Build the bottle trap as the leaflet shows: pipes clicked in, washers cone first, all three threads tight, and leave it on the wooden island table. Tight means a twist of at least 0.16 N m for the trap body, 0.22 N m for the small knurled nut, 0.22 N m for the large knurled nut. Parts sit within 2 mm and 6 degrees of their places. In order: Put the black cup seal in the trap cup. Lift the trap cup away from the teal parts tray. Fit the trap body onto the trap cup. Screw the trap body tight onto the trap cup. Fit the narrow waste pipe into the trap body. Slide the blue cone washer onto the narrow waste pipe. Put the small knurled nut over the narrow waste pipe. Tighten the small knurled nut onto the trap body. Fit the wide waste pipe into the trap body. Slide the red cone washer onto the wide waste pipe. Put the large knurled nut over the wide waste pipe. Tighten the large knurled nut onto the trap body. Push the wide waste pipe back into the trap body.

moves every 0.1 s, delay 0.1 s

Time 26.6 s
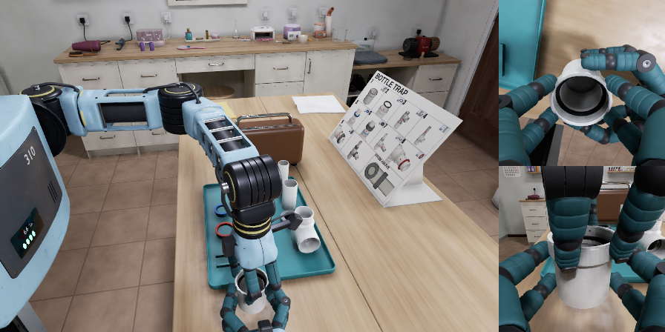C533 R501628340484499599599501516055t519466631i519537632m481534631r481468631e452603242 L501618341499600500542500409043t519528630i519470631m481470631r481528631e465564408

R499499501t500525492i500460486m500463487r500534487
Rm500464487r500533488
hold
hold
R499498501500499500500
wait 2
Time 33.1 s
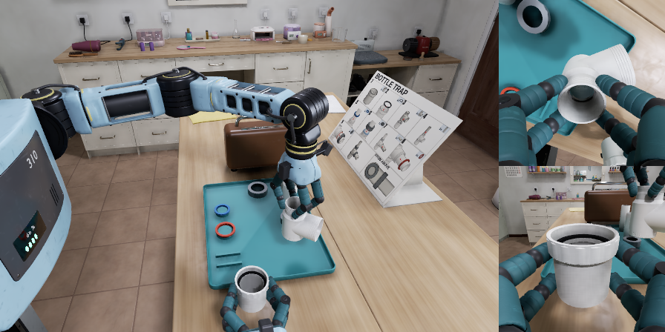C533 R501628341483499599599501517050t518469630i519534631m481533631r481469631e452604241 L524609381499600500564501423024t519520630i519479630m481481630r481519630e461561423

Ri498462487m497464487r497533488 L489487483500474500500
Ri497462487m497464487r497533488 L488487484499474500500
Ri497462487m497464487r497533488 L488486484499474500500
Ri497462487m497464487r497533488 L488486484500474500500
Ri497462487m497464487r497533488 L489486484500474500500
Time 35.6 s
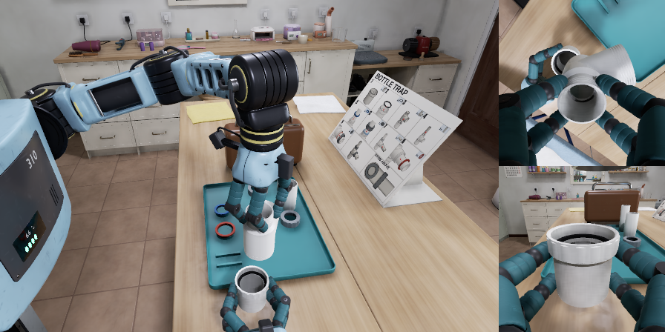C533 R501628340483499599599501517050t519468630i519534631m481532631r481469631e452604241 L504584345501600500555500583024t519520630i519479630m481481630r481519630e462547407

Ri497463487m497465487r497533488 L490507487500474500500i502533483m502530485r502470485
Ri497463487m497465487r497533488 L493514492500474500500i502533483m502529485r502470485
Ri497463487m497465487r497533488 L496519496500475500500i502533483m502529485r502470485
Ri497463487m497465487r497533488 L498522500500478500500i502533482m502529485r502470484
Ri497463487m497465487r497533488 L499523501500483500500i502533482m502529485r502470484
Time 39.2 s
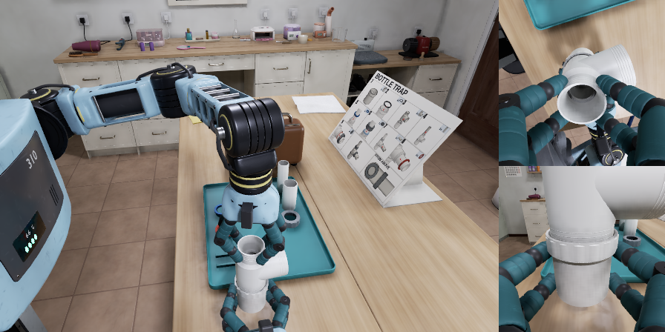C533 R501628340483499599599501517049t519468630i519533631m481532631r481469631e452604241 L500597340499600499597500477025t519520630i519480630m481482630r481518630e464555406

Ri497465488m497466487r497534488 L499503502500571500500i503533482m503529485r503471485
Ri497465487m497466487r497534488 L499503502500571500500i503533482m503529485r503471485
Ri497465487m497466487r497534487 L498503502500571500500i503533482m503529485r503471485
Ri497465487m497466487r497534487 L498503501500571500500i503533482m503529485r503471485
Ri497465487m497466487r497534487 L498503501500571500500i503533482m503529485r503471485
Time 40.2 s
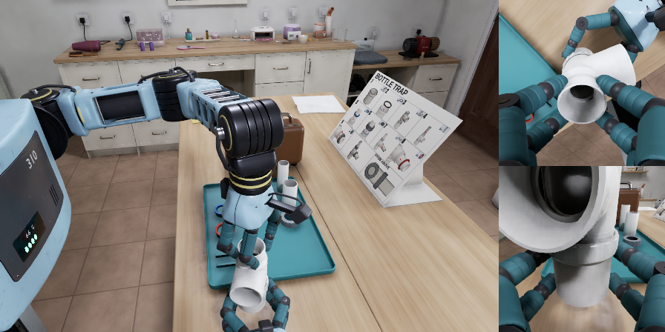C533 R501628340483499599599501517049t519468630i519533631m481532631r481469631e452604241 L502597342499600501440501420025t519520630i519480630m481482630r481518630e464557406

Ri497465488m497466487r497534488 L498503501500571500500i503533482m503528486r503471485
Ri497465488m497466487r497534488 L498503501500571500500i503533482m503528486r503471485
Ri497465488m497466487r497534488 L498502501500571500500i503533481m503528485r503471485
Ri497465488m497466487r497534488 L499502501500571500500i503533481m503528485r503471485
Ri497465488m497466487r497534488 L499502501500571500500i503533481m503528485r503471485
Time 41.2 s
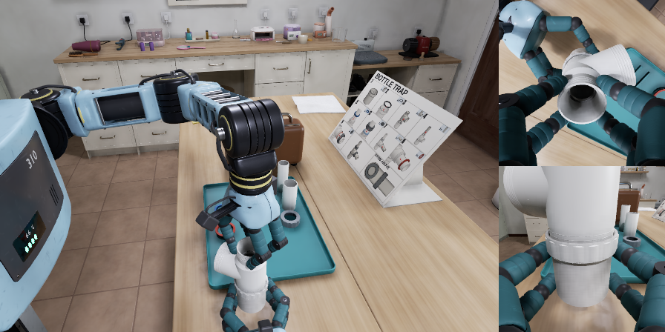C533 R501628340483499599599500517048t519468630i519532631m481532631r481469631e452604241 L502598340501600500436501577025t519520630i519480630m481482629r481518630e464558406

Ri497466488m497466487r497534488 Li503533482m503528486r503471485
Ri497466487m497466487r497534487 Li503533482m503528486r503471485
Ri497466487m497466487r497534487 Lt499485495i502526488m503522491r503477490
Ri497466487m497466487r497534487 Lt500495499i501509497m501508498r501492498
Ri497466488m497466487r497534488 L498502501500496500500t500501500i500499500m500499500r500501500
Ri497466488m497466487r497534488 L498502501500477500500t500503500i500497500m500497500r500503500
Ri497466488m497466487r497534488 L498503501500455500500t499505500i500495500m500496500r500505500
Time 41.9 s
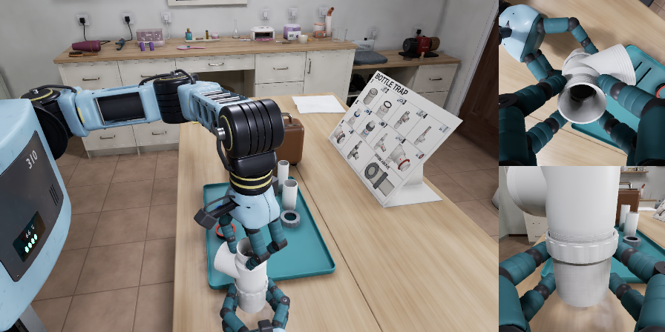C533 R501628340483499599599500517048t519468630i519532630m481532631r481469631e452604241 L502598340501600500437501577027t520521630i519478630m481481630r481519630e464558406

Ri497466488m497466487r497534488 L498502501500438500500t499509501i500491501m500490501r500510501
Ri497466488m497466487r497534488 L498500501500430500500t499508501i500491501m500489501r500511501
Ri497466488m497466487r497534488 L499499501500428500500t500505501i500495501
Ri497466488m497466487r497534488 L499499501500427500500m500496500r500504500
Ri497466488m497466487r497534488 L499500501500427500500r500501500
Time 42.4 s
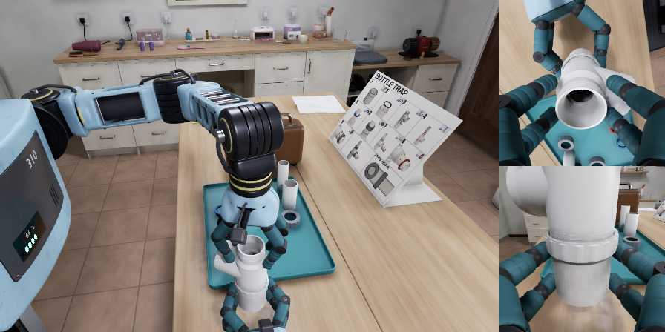C533 R501628340483499599599500517048t519468630i519532631m481532631r481469631e452604241 L502598341500600501400500500046t519531631i519469631m481469631r481531631e464558406

Ri497466488m497466487r497534488 L498500501500427500500m500501500
Ri497466488m497466487r497534488 L498500501500427500500r500499500
Ri497466488m497466487r497534488 L498499501500427500500
Ri497466488m497466487r497534488 L499499501500427499500
Ri497466488m497466487r497534488 L499499501500426499500
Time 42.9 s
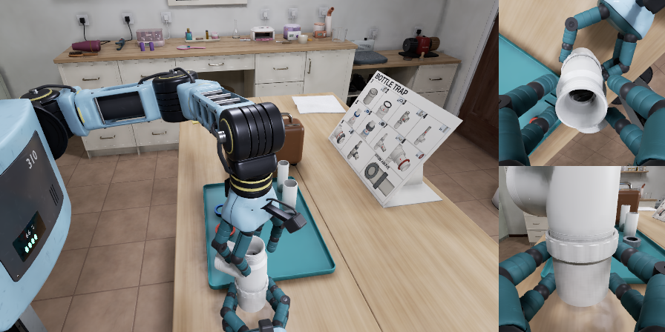C533 R501628340483499599599501517048t519468630i519532631m481532631r481469631e452604241 L502599342499600501440500420046t519531631i519469631m481469631r481531631e464557406

Ri497466488m497466487r497534488 L499499501500426499500
Ri497466488m497466487r497534488 L498500501500427500500
Ri497466488m497466487r497534488 L498500501500427500500
Ri497466487m497466487r497534487 L498500501500427500500
Ri497466487m497466487r497534487 L499499501500426500500
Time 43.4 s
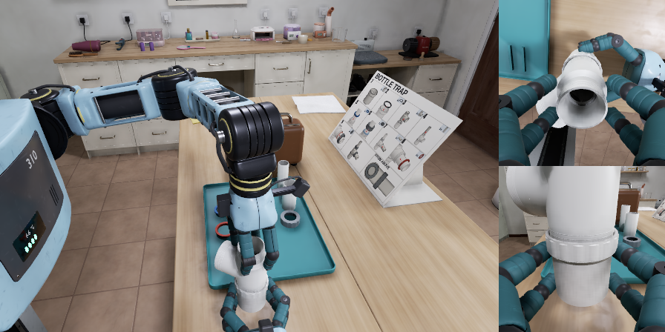C533 R501628340483499599599501517048t519468630i519532631m481532631r481469631e452604241 L500599341499600500538501407046t519531631i519469631m481469631r481531631e464556407

Ri497466488m497466487r497534487 L499499501500427500500
Ri497466488m497466487r497534487 L499499501500427500500
Ri497466488m497466487r497534487 L499499501500427500500
Ri497466488m497466487r497534488 L499500501500426500500
Ri497466488m498466487r497534488 L498500501500426500500
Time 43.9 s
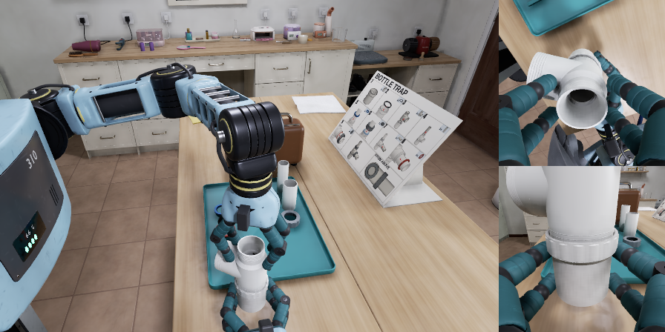C533 R501628340483499599599501517048t519468630i519532631m481532631r481469631e452604241 L500598340499600499600501495046t519531631i519469631m481469631r481531631e464554407

Ri497466488m498466487r497534487 L498500501500427500500
Ri498466488m498466487r497534487 L498499501500427500500
Ri498466488m498466487r498534487 L499499501500427500500
Ri498466488m498466487r498534487 L499499501500427500500
Ri498466488m498466487r498534487 L499500501500427500500e500500499
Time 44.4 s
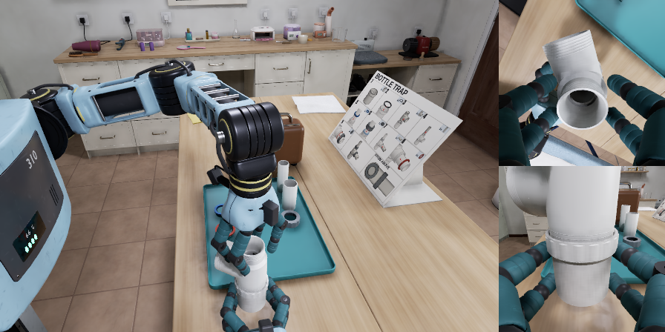C533 R501628340483499599599501517048t519468630i519532631m481532631r481469631e452604241 L501599339501600499564500577046t519531631i519469631m481469631r481531631e463553407

Ri498466488m498466487r498534487 L499500501500430500500
Ri498466488m498466487r498534487 L498500501500449500500
Ri498466488m498466487r498534487
Ri498466488m498466487r498534487 L498499501
Ri498466488m498466487r498534487
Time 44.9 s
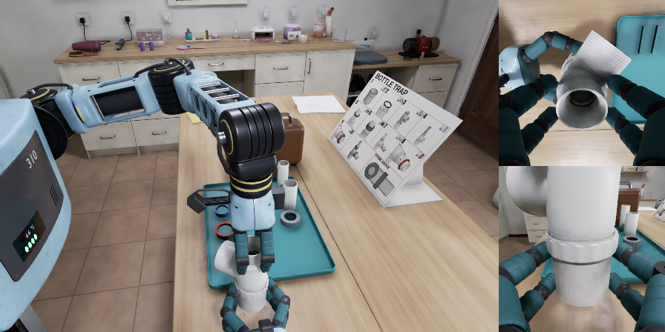C533 R501628340483499599599501517048t519468630i519532631m481532631r481469631e452604241 L502599339501600500485500599046t519531631i519469631m481469631r481531631e463552406

Ri498466488m498466487r498534487
Rt500522494i498466488m498466487r498534487
Ri498466488m498466487r498534487 L499498501t500488500i500512500m500512500r500488500
Ri498466488m498466487r498534487 L500497502
Ri498466488m498466487r498534488 L500496502t500487500i500512500m500512500r500488500
Ri498466488m498466487r498534488 L499497501500501500500t500497499i500504499m500504499r500496499
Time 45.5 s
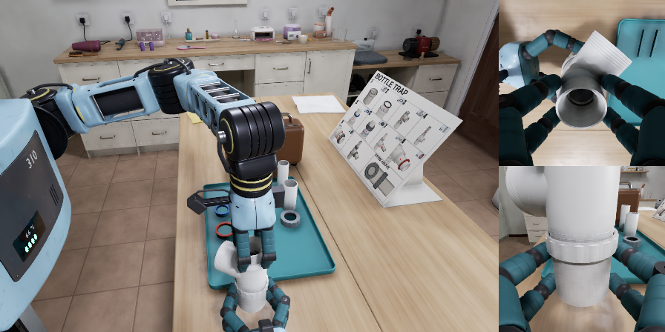C533 R501628340483499599599501517048t518468630i519532631m481532631r481469631e452604241 L502598339501600500483500599031t519523631i519476631m481476631r481524631e463552406

Ri498466488m498466487r498534487 L499498501500513500500t500489495i500517493m500516494r500485494
Ri498466488m498466487r498534487 L499499501500535500500t500484492i500527488m500525488r500476489
Ri498466488m498466487r498534487 L499499501500555500500m500524489r500477490
Ri498466488m498466487r498534487 L499498501499567500500t499484494i500526489m500524489r500477490
Ri498466488m498466487r498534487 L498498501500572500500t499483493i500529486m500527487r500474488
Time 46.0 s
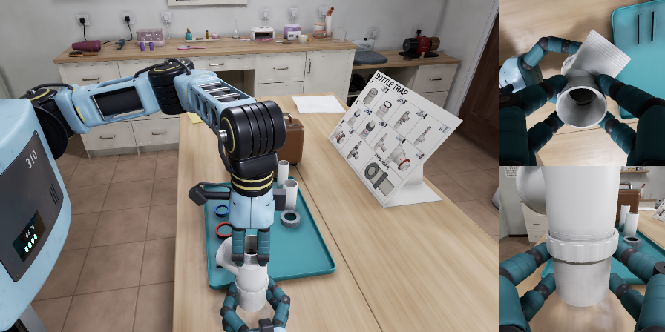C533 R501627341483499599599501517048t518468630i519532631m481532631r481469631e453603241 L502598339501600500514500599024t520519630i519479630m481481630r481519630e463552406

Ri498466488m498466487r498534487 L498498501500573500500t499480492i500532484m500530485r500471486
Ri498466488m498466487r498534487 L498498501500574500500t499479491i500533483m500532484r500469484
Ri497466488m498466487r497534487 L499498501500574500500
Ri497466488m497466487r497534487 L499499501500574500500
Ri497466488m497466487r497534487 L499499501500574500500
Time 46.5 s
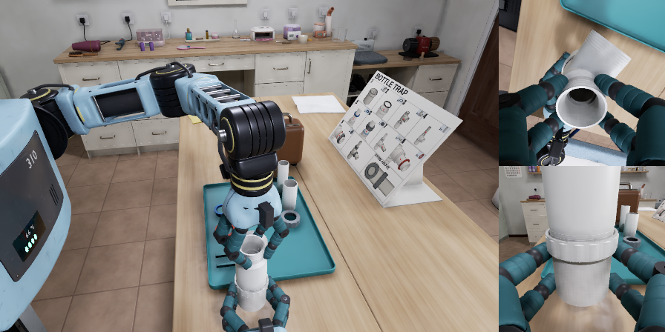C533 R501627341483499599599501517048t518468630i519532631m481532631r481469631e453603241 L501598340500600499591501540023t520519630i519480630m481481630r481519630e464554406

Ri497466488m497466487r497534487 L498499501500574500500
Ri497466488m497466487r497534487 L498499501500574499500
Ri497466488m497466487r497534487 L498498501500574499500
Ri497466488m497466487r497534487 L498498501500574500500
Ri497466488m497466487r497534487 L499498501500574500500
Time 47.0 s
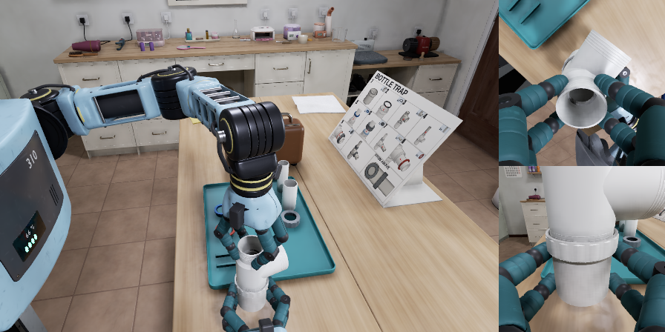C533 R501627341483499599599501517048t518468630i519532631m481532631r481469631e453603241 L500598341499600500581500442023t520519630i519480630m481481630r481519630e464556406

Ri497466488m497466487r497534487 L499499501500573500500
Rt501521495i497466488m497466487r497534487 L499499501500573500500
Ri497466488m497466487r497534487 L499499502500574500500
Ri497466488m497466487r497534487 L499498501500574500500
Ri497466488m497466487r497534487 L498498501499574500500
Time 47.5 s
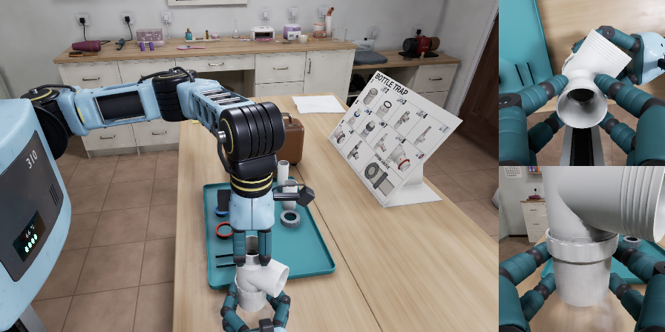C533 R501628340483499599599501517048t519469630i519532631m481532631r481469631e453603241 L501599342499600501481501402023t520519630i519480630m481481630r481519630e464557406

Ri497466488m497466487r497534487 L498498501499574500500
Ri497466488m497466487r497534487 L499498501500574500500
Ri497466488m497466487r497534487 L499499501500574500500
Ri497466488m497466487r497534487 L499499501500574500500
Ri497466488m497466487r497534487 L499499501500574500500
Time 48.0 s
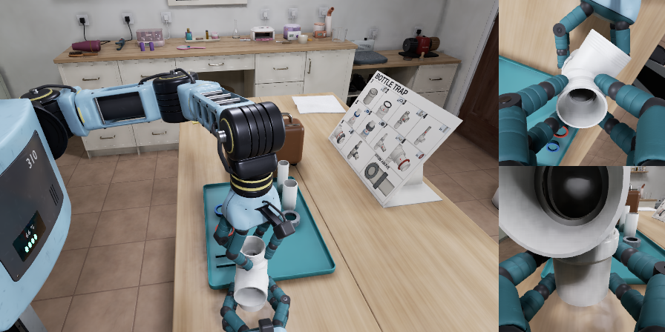C533 R501627340483499599599501517047t519469630i519532631m481532631r481469631e452603241 L502599341500600501410500457023t520519630i519480630m481481630r481519630e464558406

Ri497466488m497466487r497534487 L499499501500574500500
Ri497466488m497466487r497534487 L498498501500574500500
Ri497466488m497466487r497534487 L498498501500574500500t498480491i501533482m501531483r501470484
Ri497466488m497466487r497534487 L498498501500561500500
Ri497466488m497466487r497534487 L499498501500539500500
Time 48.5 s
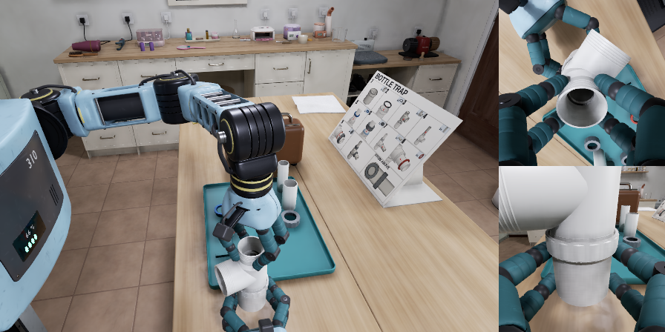C533 R501627340483499599599501517047t519468630i519532631m481532631r481469631e452603241 L503599340501600501417500556023t520519630i519480630m481481630r481519630e464558406

Ri497466488m497466487r497534487 L499498501500519500500
Ri497466488m497466487r497534487
Ri497466488m497466487r497534487 Lt499486495i501525488m501524489r501477490
Ri497466488m497466487r497534487 Lt499487496i501523490m501521491r501479491
Ri497466488m497466487r497534487 Li501523490m501521491r501479491
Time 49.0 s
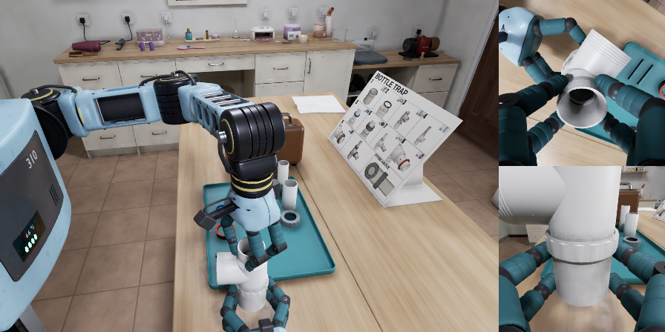C533 R501627340483499599599501517047t519468630i519532631m481532631r481469631e452603241 L503599340501600500441500581023t520519630i519480630m481481630r481519630e464558406

Ri497466488m497466487r497534487 Li501523490m501521491r501479491
Ri497466488m497466487r497534487 Lt498485495i501525489m501523490r501477490
Ri497466488m497466487r497534487 Lt498486495i501523490m501521491r501479491
Ri497466488m497466487r497534487 L498497501i501523490m501521491r501479491
Ri497466488m497466487r497534487 Li502523490m502522491r502479491
Ri497466488m497466487r497534487 Lt499485494i502525488m502523489r502477489
Ri497466488m497466487r497534487 Lt499483493i501528486m501527487r501474487
Ri497466488m497466487r497534487 Lt499480492i501531484m501530484r501471485
Ri497466488m497466487r497534487 Lt499486495i502524490m502522490r502478491
Ri497466488m497466487r497534487 Lt499490497i501518493m501517493r501484494
Ri497466488m497466487r497534487 Lt499497499i500506498m500506498r500494498
Ri497466488m497466487r497534487 L499498501500496500500t500501500i500499500m500499500r500501500
Ri497466488m497466487r497534487 L499498501500477500500t500503500i500497500m500497500r500503500
Ri497466488m497466487r497534487 L499498501500455500500t500504500i500496500m500495500r500505500
Ri497466488m497466487r497534487 L498498501500438500500t499510500i500490500m500490500r500510500
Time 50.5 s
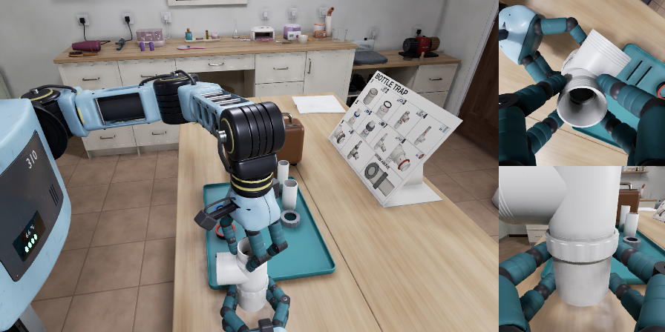C533 R501627340483499599599501517047t519469630i519532631m481532631r481469631e452603241 L503598340501600501436500576028t520522630i519478631m481479631r481521630e464558406

Ri497466488m497466487r497534487 L498499501500430500500t499510500i500490500m500490500r500511500
Ri497466488m497466487r497534487 L498500501500427500500t499506500i500494500m500494500r500507500
Ri497466488m497466487r497534487 L499500501500426500500r500503500
Ri497466488m497466487r497534487 L499500501500426499500r500500501
Ri497466488m497466487r497534487 L499499501500426499500
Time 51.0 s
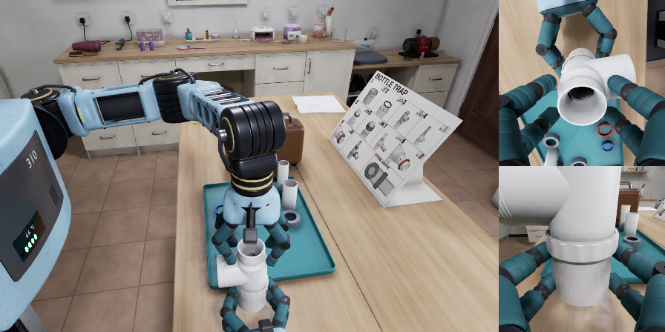C533 R501628340483499599599501517048t519468630i519532631m481532631r481469631e452604241 L503598341500600501400500493047t519531631i519468631m481469631r481532630e464557406

Ri497466488m497466487r497534487 L498499501500426499500
Ri497466488m497466487r497534487 L498499501500426500500
Ri497466488m497466487r497534487 L498500501500426500500
Ri497466488m497466487r497534487 L498500501500426500500
Ri497466488m497466487r497534487 L498500501500426500500
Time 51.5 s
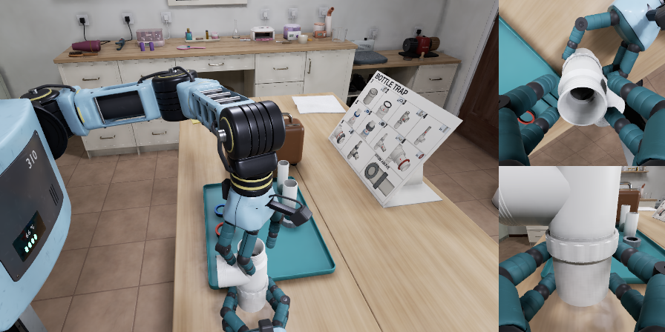C533 R501628340483499599599501517048t519468630i519532631m481532631r481469631e452604241 L502598342499600501465500406047t519531631i519468631m481469631r481531631e464556406

Ri497466488m497466487r497534487 L498499501500426500500
Ri497466488m497466487r497534487 L499499501500426500500
Ri497466488m497466487r497534487 L499499501500426500500
Ri497466488m497466487r497534487 L499499501500426499500
Ri497466488m497466487r497534487 L499499501500426500500
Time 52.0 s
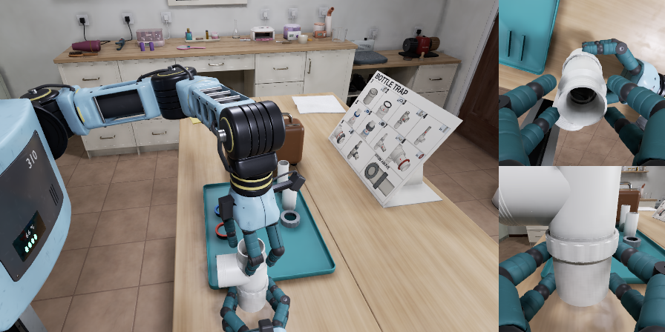C533 R501628340483499599599501517048t519468630i519532631m481532631r481469631e452604241 L500598341499600499563501422047t519531631i519468631m481469631r481531631e464555407

Ri497466488m497466487r497534487 L499499501500426500500e500501499
Ri497466488m497466487r497534487 L499500501500426500500
Ri497466488m497466487r497534487 L498500501500426500500
Ri497466488m497466487r497534487 L498499501500426500500
Ri497466488m497466487r497534487 L498499501500426500500
